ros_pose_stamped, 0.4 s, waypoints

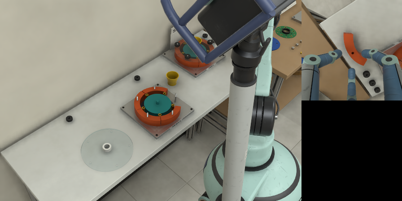R 249 -585 907, 2 14 -99, 93 37 7, 49, tips 0 -32 147, 28 16 147, -28 16 146. Base. Camera -211 755 1932, 42 -55 -72, -79 -61 1
pose: {position: {x: 0.2487, y: -0.5854, z: 0.9074}, orientation: {x: -0.557, y: -0.827, z: -0.063, w: 0.033}}
gripper: {position: 0.0488}
thumb: {thumb_x: 0.0000, thumb_y: -0.0323, thumb_z: 0.1467}
index: {index_x: 0.0279, index_y: 0.0163, index_z: 0.1466}
middle: {middle_x: -0.0283, middle_y: 0.0162, middle_z: 0.1465}
base: {forward: 0.0000, left: 0.0000, turn_left: 0.000}

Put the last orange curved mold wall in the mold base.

pose: {position: {x: 0.2484, y: -0.5837, z: 0.8679}, orientation: {x: -0.558, y: -0.827, z: -0.062, w: 0.032}}
gripper: {position: 0.0480}
thumb: {thumb_x: 0.0000, thumb_y: -0.0320, thumb_z: 0.1466}
index: {index_x: 0.0277, index_y: 0.0160, index_z: 0.1465}
middle: {middle_x: -0.0285, middle_y: 0.0162, middle_z: 0.1464}
base: {forward: -0.0001, left: -0.0002, turn_left: 0.000}
